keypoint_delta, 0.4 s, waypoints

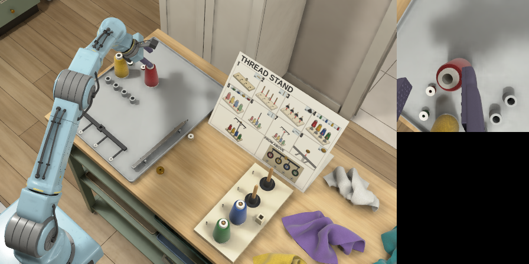R -146 1319 1131, 59 81 4, 6 0 -100, 59. Base. Camera 1464, 2 84 54, 100 -2 0

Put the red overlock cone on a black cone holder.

R500554502499501501500501501 B500500500
